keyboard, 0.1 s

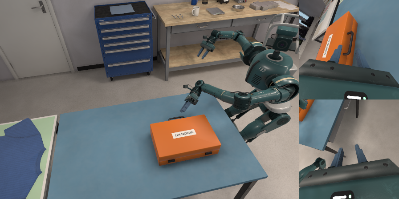R 398 885 1444, -56 71 -43, -61 0 79, 36. L 193 955 904, -61 44 -66, -13 76 63, 43. Base. Camera 1857, -2 69 73, 100 3 0

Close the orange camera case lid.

L> d5 r8 w5 i1 z8
